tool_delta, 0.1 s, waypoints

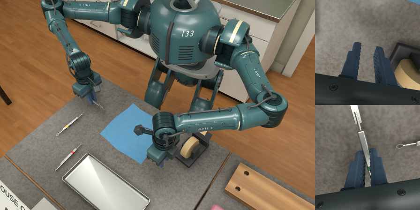R -284 832 695, 1 100 -2, -59 -1 -81, 9. L 10 796 398, 0 100 0, 62 1 78, 22. Base. Camera 877, -1 78 62, 100 1 0

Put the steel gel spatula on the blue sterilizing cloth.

R609504494499500499491 L500500500 B501500500
